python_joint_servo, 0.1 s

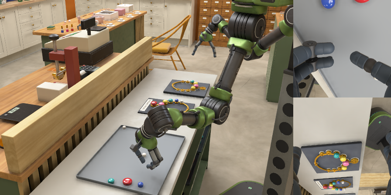R joints 9 42 76 35 -93 153, 700 -229 992, -14 22 -97, -84 -54 0, 126, tips 0 -75 146, 12 74 147, -12 74 147. L joints 97 25 86 41 -105 105, 86 751 871, -2 -1 -100, 99 16 -2, 22, tips 0 20 130, 12 -19 130, -12 -19 131. Torso joints 595. Base. Camera -711 1380 1608, 72 -57 -41, -62 -79 0
right.servo_j([0.162, 0.728, 1.331, 0.617, -1.615, 2.673])
right.gripper.move(0.126)
right.move_thumb(0.000, -0.075, 0.146)
right.move_index(0.012, 0.074, 0.147)
right.move_middle(-0.012, 0.074, 0.147)
left.servo_j([1.690, 0.430, 1.500, 0.709, -1.830, 1.838])
left.gripper.move(0.022)
left.move_thumb(0.000, 0.020, 0.130)
left.move_index(0.012, -0.019, 0.130)
left.move_middle(-0.012, -0.019, 0.131)
torso.move(0.595)
base.move(0.000, 0.000, 0.000)

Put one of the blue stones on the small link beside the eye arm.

left.servo_j([1.731, 0.543, 1.290, 0.692, -1.743, 1.773])
left.move_thumb(0.000, 0.020, 0.129)
left.move_middle(-0.012, -0.019, 0.130)
